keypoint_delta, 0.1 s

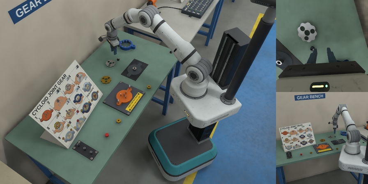R -184 1142 1305, 0 100 0, -53 0 85, 34. Base. Camera 1199, 0 78 63, 100 0 0

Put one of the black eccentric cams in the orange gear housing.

R504496495499501500500501501 B500500500
